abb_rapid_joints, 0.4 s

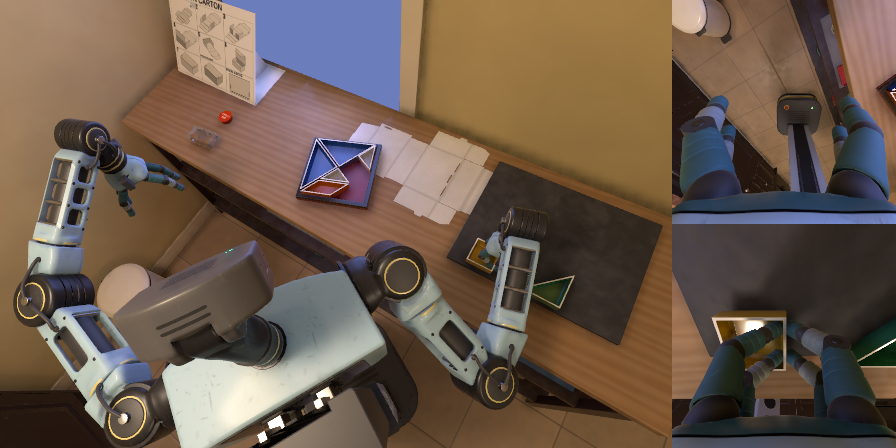R joints -57 6 78 128 -121 104 -74, 40 -526 42, 0 0 -100, -88 -48 0, 0, tips 18 -6 130, 19 7 131, -19 7 131, -19 -7 131. L joints 97 25 -76 67 -91 108 -47, 559 149 269, 0 0 -100, 0 -100 0, 112, tips 19 66 131, 19 -66 131, -19 -66 131, -19 66 131. Torso joints 687. Base. Camera -87 -140 963, 43 -8 -90, -47 -87 -15
T_ROB_R: MoveAbsJ [-56.7,6.3,77.9,128.3,-121.0,104.2,-74.2], vmax, fine, tool0;
T_ROB_R: g_MoveTo 0.0;
T_ROB_R: Set_thumb [18.5,-6.3,129.5];
T_ROB_R: Set_index [18.6,7.0,130.6];
T_ROB_R: Set_middle [-18.6,7.0,130.8];
T_ROB_R: Set_ring [-18.6,-6.5,130.8];
T_ROB_L: MoveAbsJ [97.1,24.6,-75.7,66.8,-90.7,108.5,-47.1], vmax, fine, tool0;
T_ROB_L: g_MoveTo 111.7;
T_ROB_L: Set_thumb [18.6,66.1,131.0];
T_ROB_L: Set_index [18.6,-66.1,131.0];
T_ROB_L: Set_middle [-18.6,-66.1,131.0];
T_ROB_L: Set_ring [-18.6,66.2,131.0];
Set_torso [686.7];
Set_base [0.0,0.0,0.0];

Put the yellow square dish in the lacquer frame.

T_ROB_R: MoveAbsJ [-54.9,12.3,80.3,130.4,-117.4,110.5,-65.9], vmax, fine, tool0;
T_ROB_R: g_MoveTo 0.6;
T_ROB_R: Set_thumb [18.5,21.5,109.3];
T_ROB_R: Set_index [18.6,-34.4,93.1];
T_ROB_R: Set_middle [-18.6,-35.2,92.5];
T_ROB_R: Set_ring [-18.6,35.5,92.8];
T_ROB_L: MoveAbsJ [97.1,24.6,-75.7,66.7,-90.8,108.4,-47.2], vmax, fine, tool0;
